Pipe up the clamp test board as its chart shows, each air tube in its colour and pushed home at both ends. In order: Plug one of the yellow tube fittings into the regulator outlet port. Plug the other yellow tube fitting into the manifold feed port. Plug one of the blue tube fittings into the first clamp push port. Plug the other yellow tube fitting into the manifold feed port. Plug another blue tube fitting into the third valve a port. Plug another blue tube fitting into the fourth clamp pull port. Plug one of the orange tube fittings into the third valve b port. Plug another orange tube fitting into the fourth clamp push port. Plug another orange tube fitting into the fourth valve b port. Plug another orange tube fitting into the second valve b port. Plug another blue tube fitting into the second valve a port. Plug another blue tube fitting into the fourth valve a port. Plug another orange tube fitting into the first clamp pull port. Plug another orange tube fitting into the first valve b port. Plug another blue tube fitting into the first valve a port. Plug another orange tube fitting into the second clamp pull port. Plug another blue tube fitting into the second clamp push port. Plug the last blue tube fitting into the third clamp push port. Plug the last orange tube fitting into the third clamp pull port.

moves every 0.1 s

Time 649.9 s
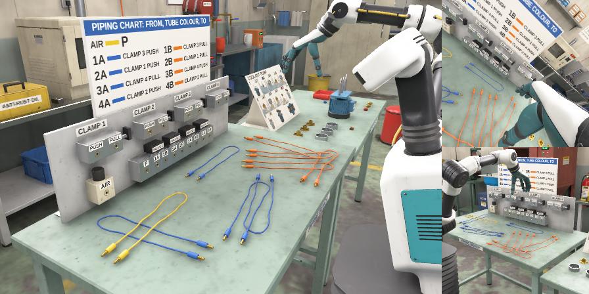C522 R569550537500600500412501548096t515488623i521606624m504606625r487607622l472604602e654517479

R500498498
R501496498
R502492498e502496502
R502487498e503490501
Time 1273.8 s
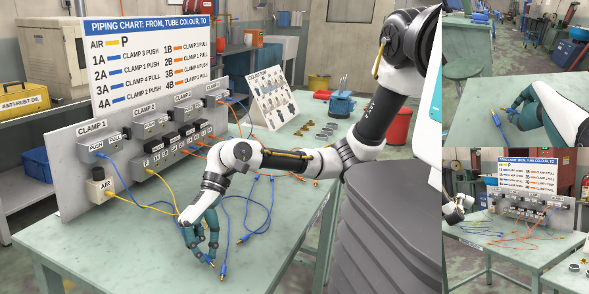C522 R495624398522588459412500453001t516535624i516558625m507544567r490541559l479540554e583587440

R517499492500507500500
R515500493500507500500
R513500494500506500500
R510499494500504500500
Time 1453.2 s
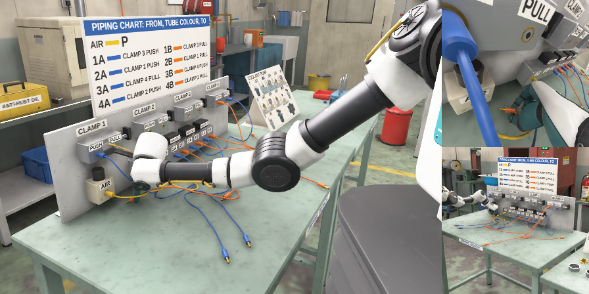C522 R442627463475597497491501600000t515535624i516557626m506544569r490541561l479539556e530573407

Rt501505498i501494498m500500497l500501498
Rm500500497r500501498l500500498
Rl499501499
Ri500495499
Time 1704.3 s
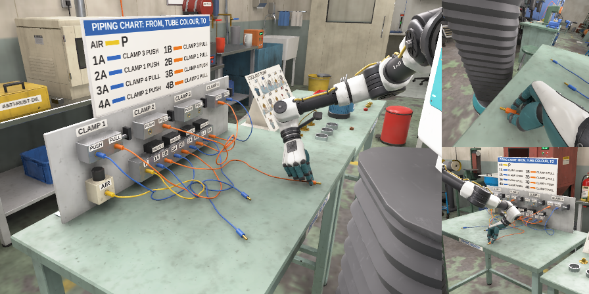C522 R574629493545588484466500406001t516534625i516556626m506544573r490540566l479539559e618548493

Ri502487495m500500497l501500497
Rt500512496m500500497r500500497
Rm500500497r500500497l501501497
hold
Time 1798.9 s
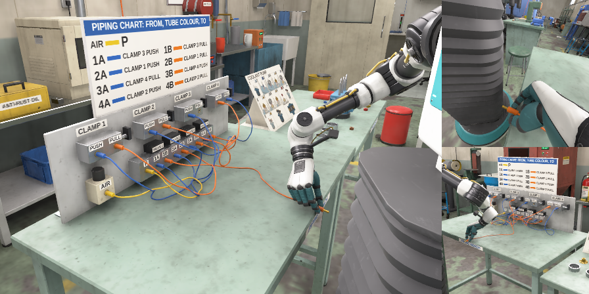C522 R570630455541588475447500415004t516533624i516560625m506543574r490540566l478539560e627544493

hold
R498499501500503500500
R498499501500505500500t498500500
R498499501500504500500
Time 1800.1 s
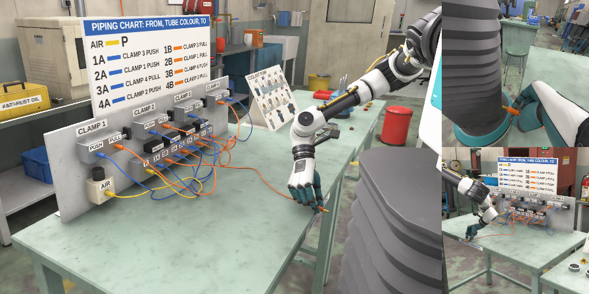C522 R570629455540588473443501418004t515533624i516560625m506543574r490540566l478539560e627542494

hold
Ri500496500
Rt500503499i500498499
Rt501507498i501494498m500500498r500501498l501500498
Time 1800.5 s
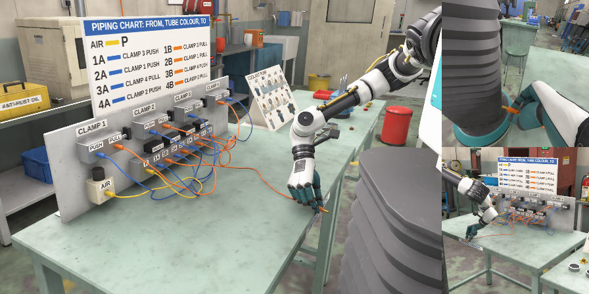C522 R570629455540588473443500418001t515535625i516560626m506543574r490540566l478539560e627542494

R498500501t501511496i502490496m500500497r500500497
Ri501489496m500500497l501500497
Rt500511496i501488496m500500497r500500497
Ri501489497m500500497r500500497l501500497
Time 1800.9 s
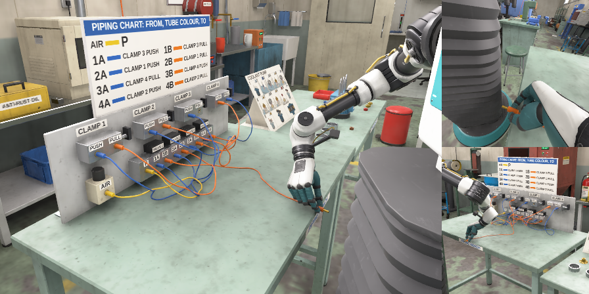C522 R570630455540588473443500418000t515536624i516559625m507544570r491540563l479539557e627542494

Rm500500497r500500497
Rm500500497r500500497l500500498
Rm500500497r499500497l500500498
hold
Rt501512497i502488496m500500497r500501498l500501498
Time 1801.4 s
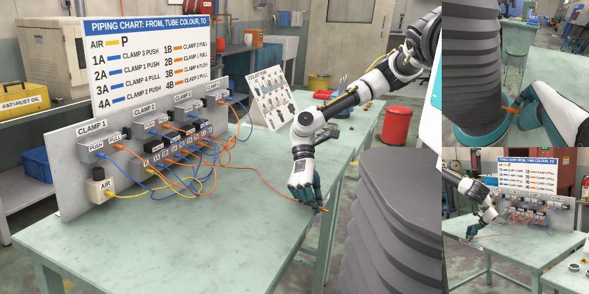C522 R570630455540588473443500418000t515536624i516559626m507544566r490540559l479539553e627542494

R498498501t501513496i502487495m500500497r500501498
R498497500
R499495500i501486494m500501498r500501499l500501499
R499494499i501487495
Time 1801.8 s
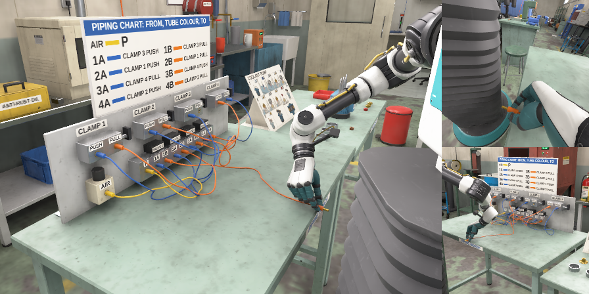C522 R570629456539588473442501418000t515536624i516558625m507544563r490541557l479541552e626540495

R499492499t500510497i501490497r500501499l500501499
R499491499t501506498i501494498r499502499
R494492498t501505498m500500501r499502500
R487494496m500500502l500500501
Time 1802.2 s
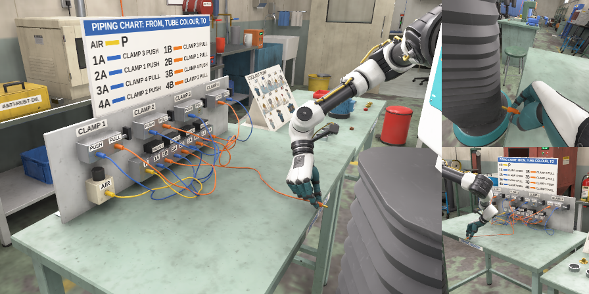C522 R568626456539588473443501418001t515535624i516558625m507545563r490543556l478542551e623535498

R478494494500504500500t501506498i501494498r500500501
R472494494500509500500
R469494494500513500500
R468494493500516500500
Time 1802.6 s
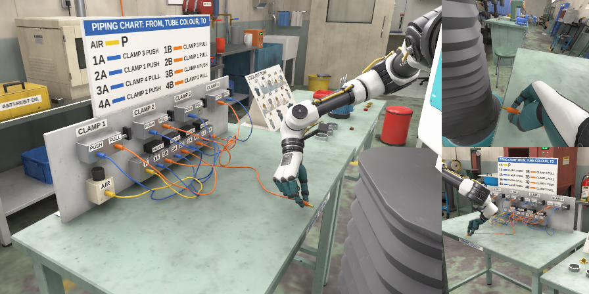C522 R557624453536588468432501427001t515535624i516559625m507545564r490542557l478541552e624544494

R469493493500519500500
R472494493500519500500t501507498m500500501r500500501
R473494493501519501500t501509498i501492498r499500500
R473494493501519501500t501510497i501491497m500500499r500500499
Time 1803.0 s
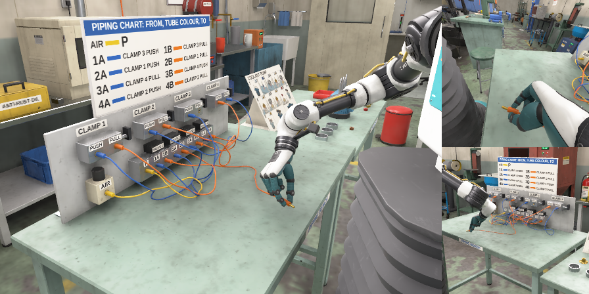C522 R545622451526588460415501447001t515536624i516559625m507545565r489542558l478541552e625548492

R474493495500519500500t502511497i502489497l500500499
R475493496500520500500t502510497i502490497m500500498r500501499
R476494497501520500500t501508497i501491497r500501499
R477494498501519500500t501509497
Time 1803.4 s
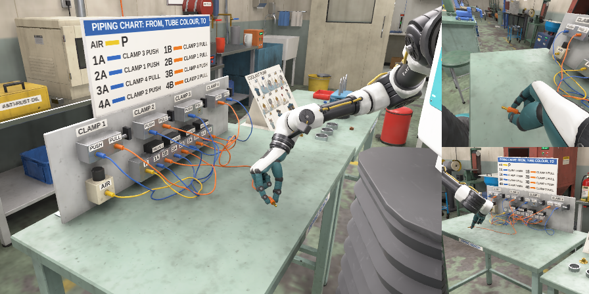C522 R535619449514588455404501473001t515536624i516558625m507545563r490543556l478541551e627553488

R478493501500519500500t501511497i501489496
R479492503500519500500t502513496i502488496
R480491505500519501500t502512496i502490496
R482491508500520501500t502513496i502488496
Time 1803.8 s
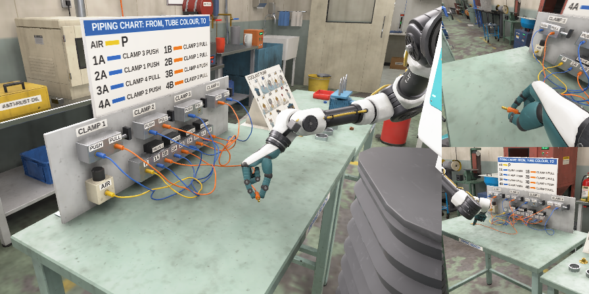C522 R526616451501588452400501500000t515536624i516558625m507545563r490543556l478541551e629561483

R485492512501520500500t502514495i502487495
R488492515501519500500
R490492517500519500500
R492491517500519500500
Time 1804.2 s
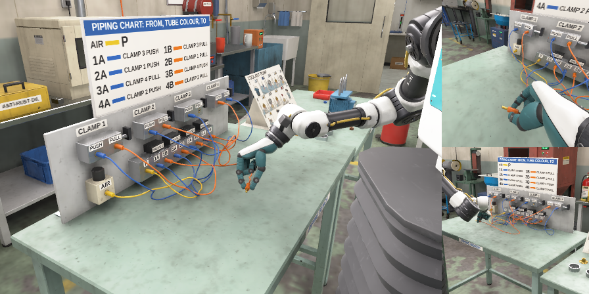C522 R521613458488588454404501527000t515536624i516558625m507545563r490543556l478541551e630563481

R494491517500519500500
R495492517501520500500
R496493518501520500500
R496493518500519500500
